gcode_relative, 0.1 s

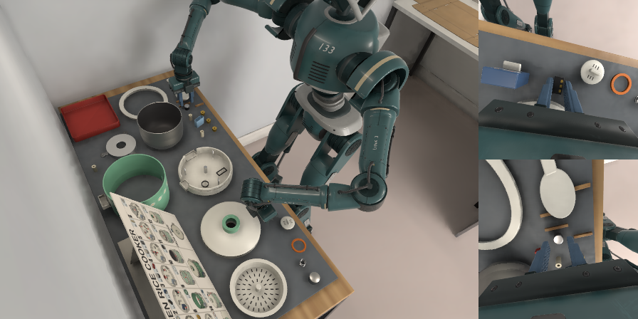R 408 -331 51, 0 0 -100, -100 0 0, 34. L 399 252 30, -37 0 -93, 1 100 0, 22. Base. Camera 812 654 1046, -35 -50 -79, -85 52 5

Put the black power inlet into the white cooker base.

T2 G91 G1 X0.0 Y0.0 Z0.0 A0.0 B0.0 C0.0 S0.5
